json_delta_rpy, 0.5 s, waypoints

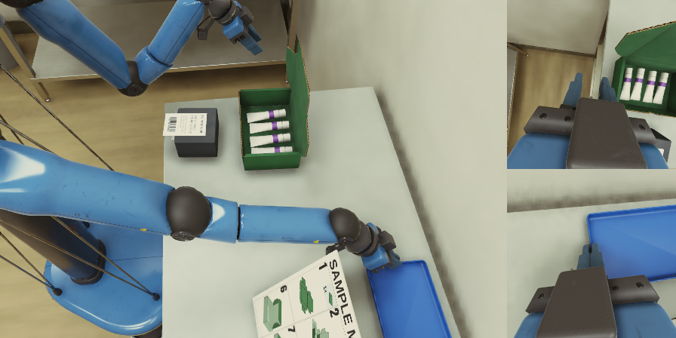R 843 -289 902, 67 -15 -73, 0 -98 20, 4. L 571 321 1044, 58 1 -82, -2 -100 -4, 34. Base. Camera 482 -560 1827, 5 51 -86, 100 -9 0

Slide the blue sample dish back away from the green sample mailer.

{"right": {"position": {"x": 0.4, "y": -23.3, "z": -0.4}, "rotation": {"roll": -0.1, "pitch": 0.2, "yaw": -0.1}, "grip": 0.06}, "left": {"position": {"x": 0.5, "y": -0.3, "z": -0.2}}}
